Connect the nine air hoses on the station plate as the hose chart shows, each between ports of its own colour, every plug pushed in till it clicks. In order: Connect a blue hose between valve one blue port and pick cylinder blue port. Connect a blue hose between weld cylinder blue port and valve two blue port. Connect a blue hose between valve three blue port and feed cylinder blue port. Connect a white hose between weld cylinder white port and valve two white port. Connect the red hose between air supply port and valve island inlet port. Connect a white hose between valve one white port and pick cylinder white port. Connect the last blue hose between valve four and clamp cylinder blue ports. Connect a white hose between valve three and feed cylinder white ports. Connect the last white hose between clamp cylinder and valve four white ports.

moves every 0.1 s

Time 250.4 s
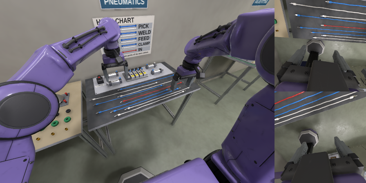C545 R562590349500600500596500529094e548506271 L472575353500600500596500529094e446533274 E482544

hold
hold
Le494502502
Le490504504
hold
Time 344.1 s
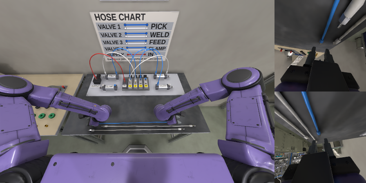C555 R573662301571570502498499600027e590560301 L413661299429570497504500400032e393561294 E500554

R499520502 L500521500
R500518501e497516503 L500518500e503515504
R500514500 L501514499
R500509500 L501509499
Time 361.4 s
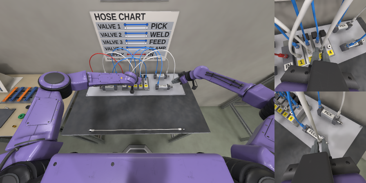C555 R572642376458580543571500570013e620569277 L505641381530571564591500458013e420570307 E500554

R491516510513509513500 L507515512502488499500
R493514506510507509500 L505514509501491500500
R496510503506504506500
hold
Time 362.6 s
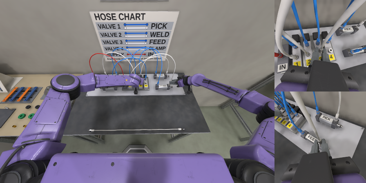C555 R570647379453570554576501565013e621574276 L506645384523570568594501467013e426574308 E500554

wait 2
R500501499 L501502499
R500503499501500499500 L501504498500500499500
R500506499 L501505498
R500507499 L501506498
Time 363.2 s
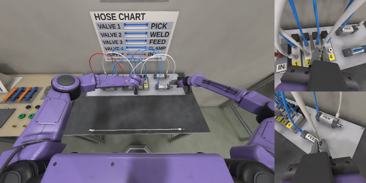C555 R570648378453570555576500565013e621575276 L506646384524570568594500467013e426574308 E500554

R500507500 L500507499
R500507500 L500507500
R500506500 L500506500
R499507499 L500507500
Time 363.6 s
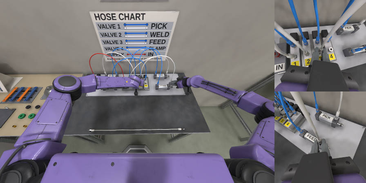C555 R570650379454569555576499565013e620576276 L507648384524569568594500467013e427576308 E500554

R499508499 L500508500
R500510499499500500500 L500509500
R500510500 L500510499
R500511499 L500510499
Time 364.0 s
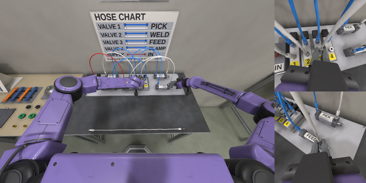C555 R570651379453569556576499565013e620577277 L507649384524569568594500467013e427577309 E500554

R500512499 L500512500
R500514500 L500513500
L500513500
hold
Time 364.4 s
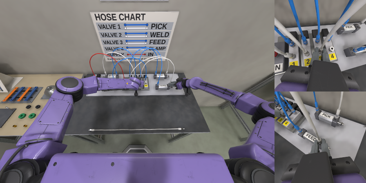C555 R570652379453568556576499565013e620578277 L507651385524568569594500467013e428578309 E500554

hold
R500505499 L499505500
R500502499497500499515 L499501500498500501514
R500501499497500499513 L499500500498500501513e499499500
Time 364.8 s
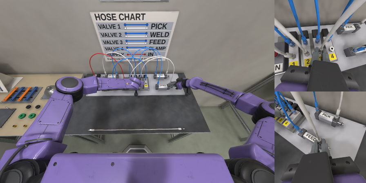C555 R570653379453569556576500565025e620577277 L507651384524569569594500467025e428577309 E500554

Le499501500
hold
L500497498
R502495497499499498500 L499494495
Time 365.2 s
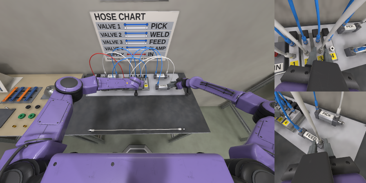C555 R570652378454570555576500565026e620576277 L506650384524569568594500467026e427578308 E500554

R505492494496498496500 L497492492
R507489491491496492500 L495490489
R508489489487495488500e497484505 L494490487
R508489488485493485500e493482509 L493491485499501500500
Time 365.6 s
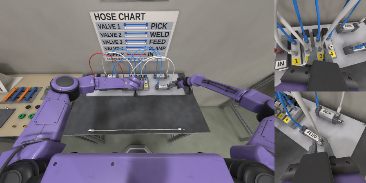C555 R572650376457577547574500567026e620572277 L505647381524569568594500467026e424575308 E500554

R510491487484493483500e491483512 L492493485498502500500
R510492485483492482500 L492494483495504501500
R510494483483492482500 L490495480493505503500
R510494480483491482500 L487495477489508505500
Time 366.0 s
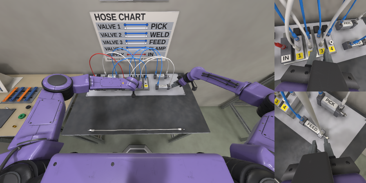C555 R575647371469591529568499574026e617567280 L503646375525572564593500464026e419572307 E500554

R510494477484491481500 L483495474486511507500
R510494474485491481500 L479495470484514508500e479479492
R509494471485490480500 L475496465482515509500e476481490
R509496467486490480500 L470497461482515510500e475485489
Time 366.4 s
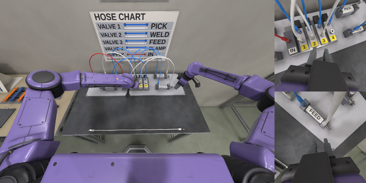C555 R578645363487599511560499580026e614562283 L496644366526583548587501451026e413565305 E500554

R507496464486490480500 L467498457482516511500e473486487
R507498460487490481500 L462499454483516511500e473488486
R506499457488490481500 L459500451483516512500e472488484
R504500454489490481500 L455501448483515513500e472490483
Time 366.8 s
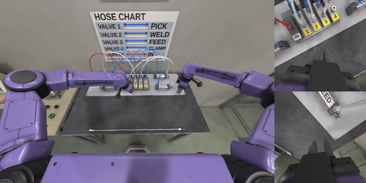C555 R581645351508600497551499586026e612557284 L485643352522593528578500437026e404561300 E500554

R503500451490490482506 L452501447484515514506e473492482
R501501449491490482500 L450502445485515515500e472492480
R500502448492490483500 L448503444485516515500e473493479
R499503448493491484500 L446505444486515516500e475494479
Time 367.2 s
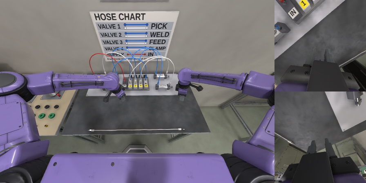C555 R581645335528595489540499591032e612552283 L469644335510599510566500425032e394558294 E500554

R499504448493491485500 L446506445487515516500
R498505448494491485500e494491502 L445506445488515517500
R498506448494491485500e492492505 L445507446488515517500
R497508448495490486500 L445508447489515518500
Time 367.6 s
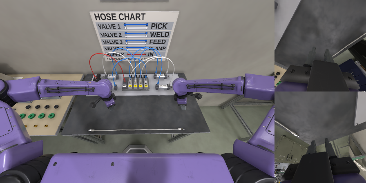C555 R581646318545588487531499595032e610549283 L451646318493600496552500415032e386557286 E500554

R496509450496490487500 L446509449489515519500
R495510452496490488500 L449510452490515519500e489500487
R495510455497490489500 L452511455491515520500e493501492
R496511459497491489500 L455512459492516520500e499502498
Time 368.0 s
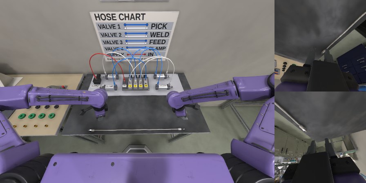C555 R580650303558581489520499598032e605547287 L435649302472595489538500407032e381557281 E500554

R496512464498490490500 L459513463493516521500e504501505
R496514469498490491500 L466514469494516521500
R496515475499490493500 L471515475495516521500
R497517481499491494500e477515520 L478516481496516521500
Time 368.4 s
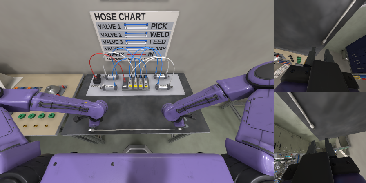C555 R579653292567574495508499600032e596549295 L423653291450586490521500402032e384557284 E500554

R498517486499491495500e480517517 L483515486497515520500
R498516491500492497500 L490513491498513517500
R499513494500493498500 L494511495498510514500
R499508497 L497507497499507509500
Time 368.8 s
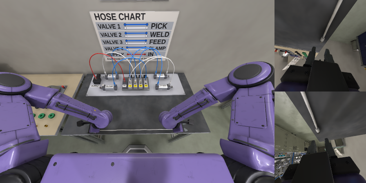C555 R578659288571571501499499600032e590554299 L419658287432574496505500400032e396559295 E500554

hold
hold
L500500500500500500500
hold
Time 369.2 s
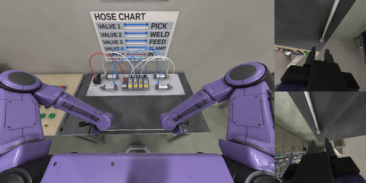C555 R578659288571570502497499600032e589555300 L418659287429571498502500400032e399560297 E500554

hold
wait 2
R501499500
hold
hold
